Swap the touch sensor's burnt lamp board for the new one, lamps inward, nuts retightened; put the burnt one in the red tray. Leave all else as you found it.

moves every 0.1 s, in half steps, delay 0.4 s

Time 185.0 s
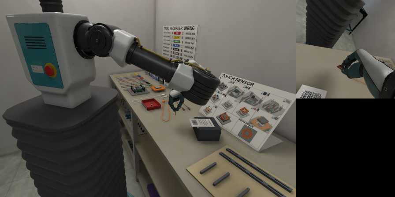C524 R538602444499600500401499512000t515540624i523554625m506553625r490543556l478542551e540542365

B525506584
B524506580
B523506578
B522506574
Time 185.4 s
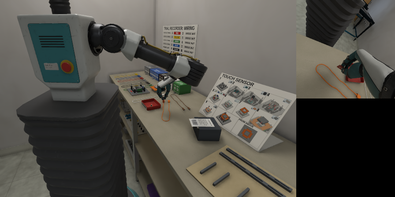C524 R523602483499600500401499487000t515540624i523554625m506553625r490543556l478542551e545542406

B521505570
B519505564
B517504559
B515504553
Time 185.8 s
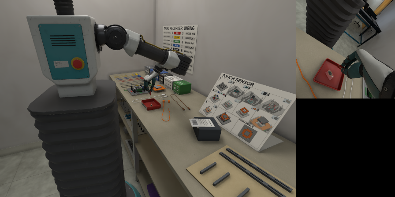C524 R497602518499600499408499461000t515540624i523554625m506553625r490543556l478542551e537542455

B514503546
B512502539
B509502530
B507502523
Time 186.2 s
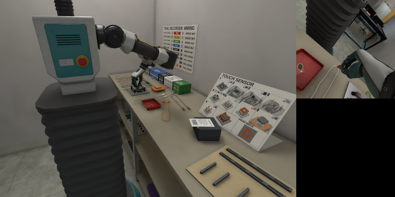C524 R477602535500600499415499447000t515540624i523554625m506553625r490543556l478542551e528542477

B504501514
B502500506
hold
hold
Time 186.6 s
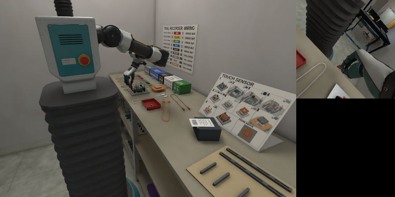C524 R463603545500600499421499438000t515540624i523554625m506553625r490543556l478542551e519542494

hold
hold
hold
R499498524500504498500
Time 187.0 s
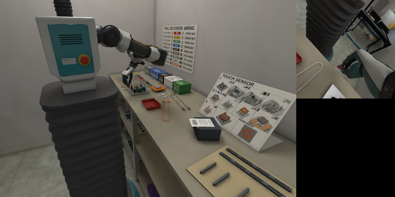C524 R461602546500600499422499437000t515540624i523554625m506553625r490543556l478542551e516542497

R503498553500510498500
R504498585500516498500
R508498606501520496500t500514495i499493497m499493497
R506498616501522494500
R505500612501522494500
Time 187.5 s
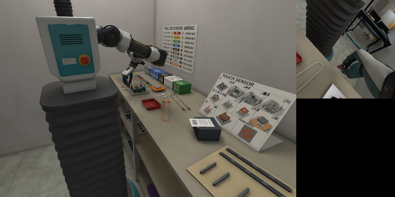C524 R461602548500600500422500438000t515540624i523554625m506553625r490543556l478542551e515544498

R502510587501518496500
R502520557503514496500
R502518527503508496500
hold
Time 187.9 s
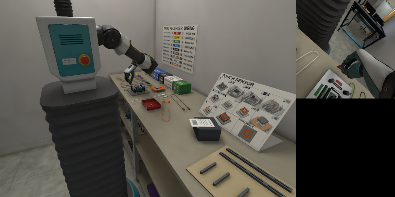C524 R463602567501600499414501448000t515540624i524554625m506553626r490543556l478542551e498557507

hold
hold
hold
R501510496506500501500
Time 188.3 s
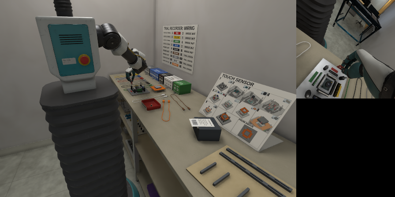C524 R463606581503600499410502457000t515540624i524554625m506553626r490543556l478542551e484558516

R503524494510502503500
R507532493512502504500
R509532493513502506500
R509532493513502506500
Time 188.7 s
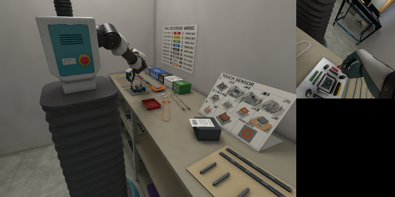C524 R463606581504600500410503457000t515540624i524554625m506553626r490543556l478542551e484558516

R507532493512502504500
R503526494508502503500
R499518496
R498508498502500500500
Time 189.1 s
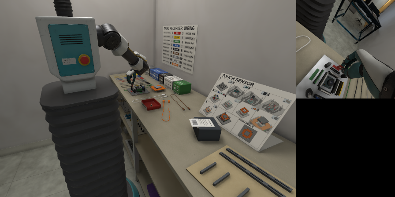C524 R464612581501600507409504459000t515540624i524554625m506553626r490543556l478542551e487560512

hold
hold
hold
R499498496
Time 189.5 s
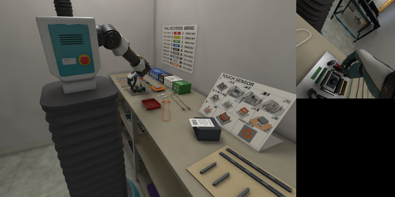C524 R465618580499599512408504460000t515540624i524554625m506553626r490543556l478542551e490561509

R499500496
R499502496
R499504496
R501502494
R501500490
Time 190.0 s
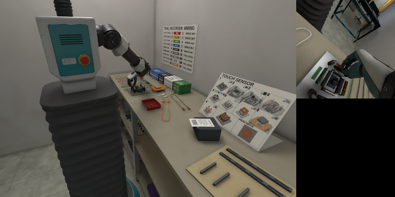C524 R465619580499599512409504460000t515540624i524554625m506553626r490543556l478542551e490562509

R503498490
R501498492498498500500
R500498498492500497500
R498500502487500494500
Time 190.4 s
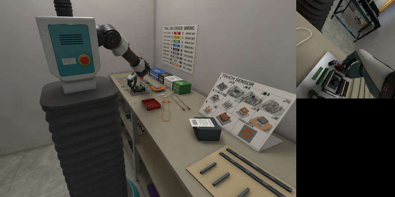C524 R465620580499599512409504460000t515540624i524554625m506553626r490543556l478542551e490562509

R498500502483500494500
R496500501485500494500
R497500504485500494500t502514495
R496498501487500492500
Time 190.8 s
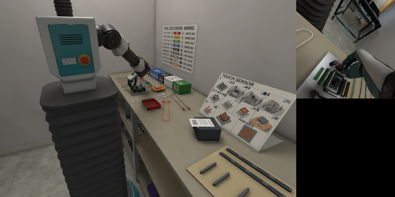C524 R466621579500600509409504460000t514540624i524554625m506553626r490543556l478542551e489562509

hold
hold
R501496496500500500500
hold
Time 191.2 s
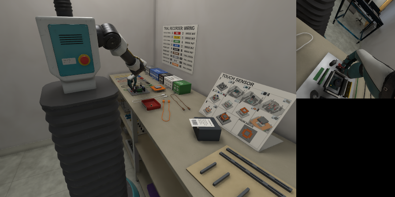C524 R465622580505600497409503459000t515540624i524554625m506553626r490543556l478542551e478560517

hold
hold
R499498496502500500500
R499500494506500501500
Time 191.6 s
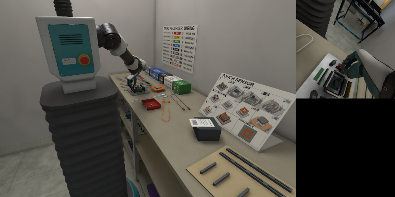C524 R465622580505600496409503459000t515540624i524554625m506553626r490543556l478542551e477560518

R501502494508500503500
R501502494506500503500
R499500496504500503500
hold
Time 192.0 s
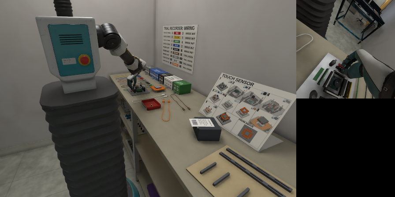C524 R465622580505600498409504459000t515540624i524554625m506553626r490543556l478542551e478560517

hold
Rt502511496i498495498m500494497
Rt501504499i499498499m500498499
Rt500499500i500501500m500501500
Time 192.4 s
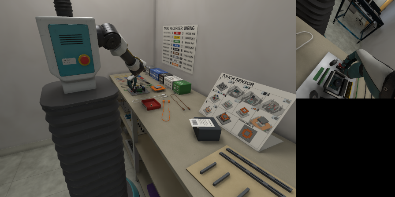C524 R465623580503600500409503459000t515540624i524553625m506553626r490543556l478542551e479561515

Rt500497500i501503500m500503500
Rt500497500i501503500m500503500
hold
Ri499500500
Ri500499500
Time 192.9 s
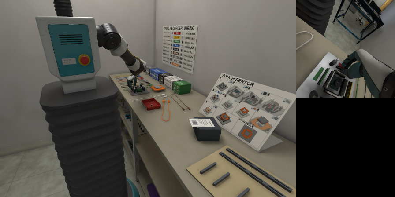C524 R465623580503600501409503459001t515538625i524555625m506554626r490543556l478542551e480561515

Rt500498500
R500484498
R500472498
R501456496
R499448494i500501500m500501500r500499502l500499501
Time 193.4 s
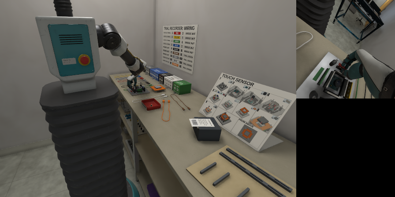C524 R465623580503600501409503459005t515537624i524557625m506557626r490543556l478542551e479561515

R499446496t500501500r500497503l501497503
R498456498r500498506l501498505
R498472498r500499504l500499503
Ri499501500r500500503l500500502
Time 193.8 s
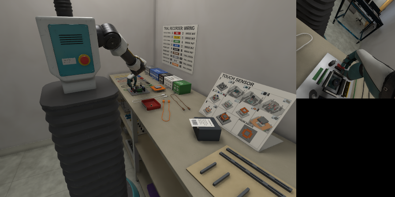C524 R465619580503600501409503459006t515535624i524556625m506557626r490543556l478542551e482561515

Rr500500502l500500502
Rr500500502
Rr500500502l501500502
R504490499500510500500r500500502l501500502
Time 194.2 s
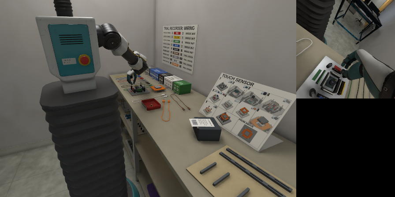C524 R465611580504600501409504459006t515536624i524557625m506558626r490540561l478539555e485559514

R509480505500530500500r500500502
R524476515500556500500r500500502l500500502
R541482528502580502500l500500501
R554490536502594502500
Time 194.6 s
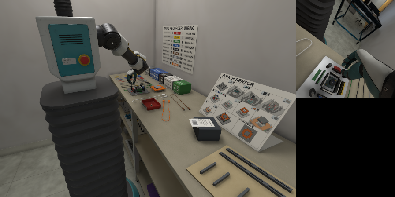C524 R465610580503600500408503461006t515536624i523558625m506558626r490540564l479539558e486559514

R560496536502602502500
R560496535502602502500
R562496531504600503500
R561496527504596503500
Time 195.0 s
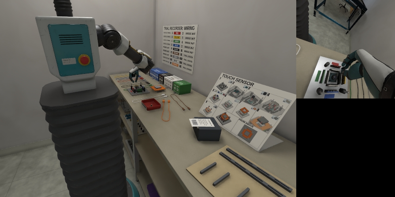C524 R473607586503600499400503509006t515536624i523558625m506558626r490540566l479539560e499554508

R556496520504588501500
R550496515504580501500
R549496511504576501500
R550498507502574500500
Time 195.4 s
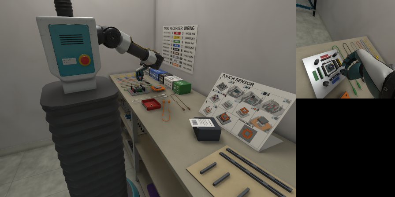C524 R485607592500600498428502569006t515536624i523558625m506558626r490540566l479539560e513545499

R552498505502574498500
R554498501502578498500
R557498500502584498500
R563500497502592498500
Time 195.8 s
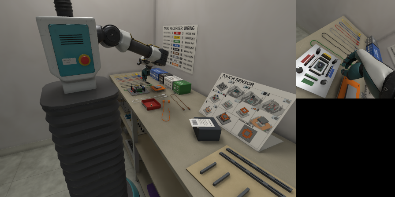C524 R495607595499600500473500596006t515536624i523558625m506558626r490540566l479539560e519541495

R567504495502598498500
R568514493502602498500
R561526494500604498500
R541536494501590496500
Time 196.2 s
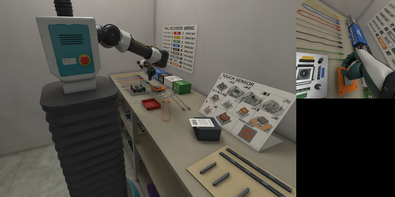C524 R507607596500600501529499596006t515536624i523558625m506558626r490540566l479539560e517546493

R521538495499572496500
R507528495498546498500
R499512496498522500500
hold
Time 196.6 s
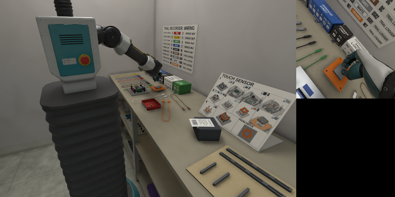C524 R519611595501600502578498562006t515536624i523558625m506558626r490540566l479539560e507557496

hold
hold
hold
hold
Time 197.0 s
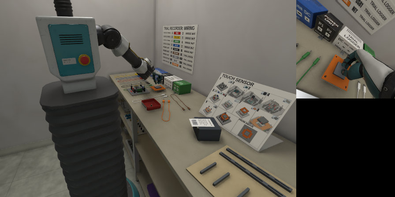C524 R521616595503600501592497538006t515536624i523558625m506558626r490540566l479539560e494564502

Rt500497501i501505502m500501500
Rt500479503i502525502m501515502r500500507l500500502
Rt500454498i501551495m500541499r498512532l500501518
Rt500439485i500559483m499558489r496549547l496524542
Rt498449480i497541483m497554481r497584530l490565536
Rt499472484i496523486r499571508l490580506
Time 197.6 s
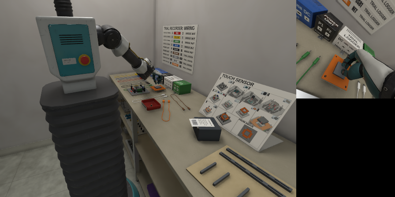C524 R521616595503600501592497538008t515536625i524559625m506558626r490540566l479539560e494564503

Rt501489490i497510493m499515490r502537493l493557485
Rt502497496r501516492l500523484
Rt501500500i500499501m500499501r500507497l502507493
R500514498t500504505i500495505m500495505r500499503l503498502
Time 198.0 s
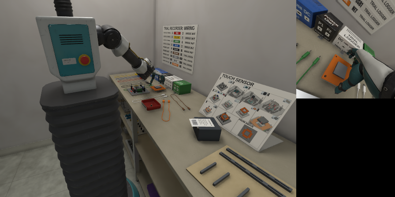C524 R521616595503600501592497539096t514475615i524620614m505616618r486586616l474564603e494564503

R502542500500500498500r500496504l502498502
R500558502t500505504i500494505m500495504r500494504l501496504
R498552502t500504503i500495503m500495503r500497502
R498538500r500498502
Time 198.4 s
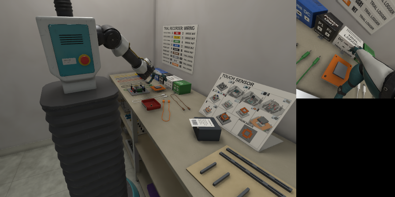C524 R521616595503600501592497539096t515465607i521629608m504629609r487629606l470622587e493565503

R499528496t500502502
R499516496t500500499i500498501
R498508498t500505503i500495503m500498501
R498502498t500500499i500501500m500501500
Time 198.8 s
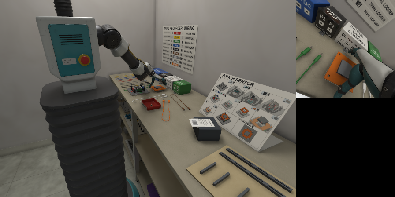C524 R521626596503600501592497539096t515470612i521622614m504623614r488623611l471618591e487567505

Rt500506504i500498501m500499501
Rt500512506i500495502m500497501
Rt500516507i500492503m500495501r500497502l501498502
Rt500497498i500499502m500496503r500494504l501497503
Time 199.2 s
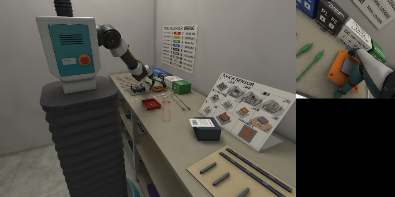C524 R521630596503600501592496539096t515472614i521619615m504621615r488622612l471618591e485568505

Rt500488493i500506498r500494504
Rm500499503r500494504l500496503
Rt500493496m500497503r500495503l500496504
R498496498t500497498i500501499m500496503r500495503l500496504
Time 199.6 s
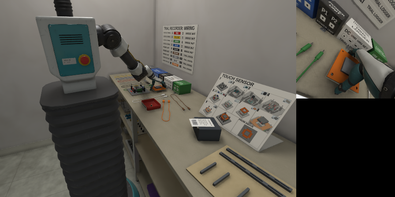C524 R521631596503600501592496539096t515483620i521614617m504618617r488622613l471617592e485568505

Rm500495503r500495503l500495504
Rt500498499m500495503r500495503
Rm500495503r500499500l500492505
Rm500495502
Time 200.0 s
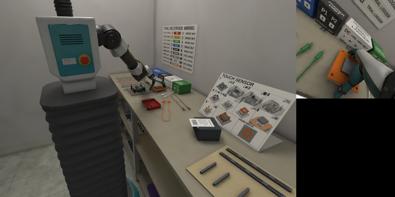C524 R521631595503600501592496538096t515471613i521620616m504616620r488614618l472613596e485568505

Rm500494501l500496503
Rt500503502i500498501m500498500l499504497
Rt500510506i500494503m500497501r500499500
Rt500517508i500490504m500495501r500498501
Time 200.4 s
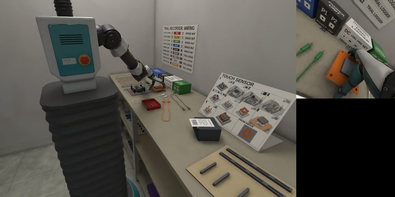C524 R521631596504600501592496539096t515469612i521620615m504609624r488610620l472603603e484568506

Rt501517507i500491504m500494501
Rt501514505i500490505m500491501l500499501
Rt500514504i500492504m500490501r500498501l500497503
Rt499515503i500490504m500487500l501495503
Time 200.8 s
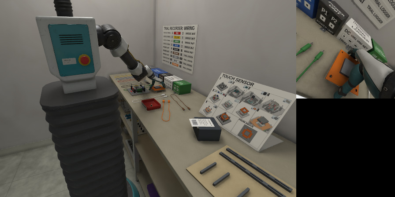C524 R521631596504600501592496539096t515476616i521616617m504606625r488610620l472605601e484568506

Rt498516503m500485500r500498501l501495503
Rt498514503i500489504r500497501
Rt497514502l500498501
Rr500497501l500499501
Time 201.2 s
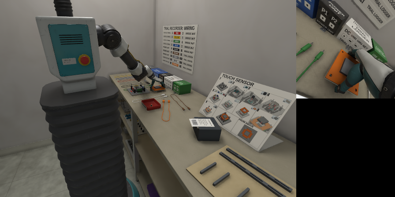C524 R521631595503600501592497539096t516485621i521610621m504605625r488608621l472604603e485568505

R498496498
R498494498
R498490498t496514503r500497501
R498486498
R498482498
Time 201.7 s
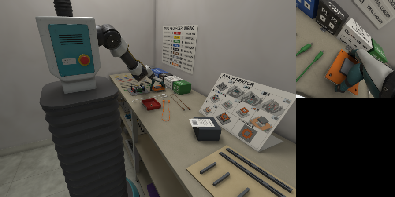C524 R521631596503600501592496539096t516486621i521610621m504605625r488607621l472602604e485568506

R498482498i500491503r500496501l499501500
R498482498
hold
hold
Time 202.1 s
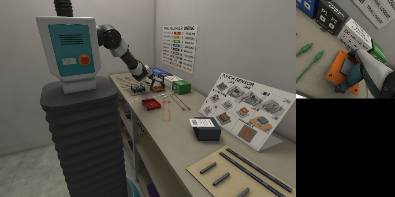C524 R521630596503600501592496539096t516484621i521609622m504604625r488607621l472600604e485568505

hold
R492466497
R481438493t496515503m501485501r501496501
R461420491
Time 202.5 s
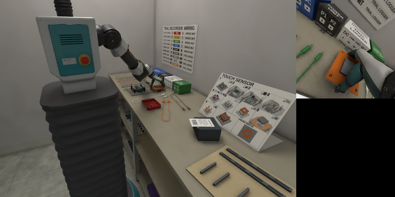C524 R521628596503600501592496539096t515484621i521609622m504604625r487606621l472602604e486568505

R439426486502498500500
R420438483
R408454481
R400474480498498502500
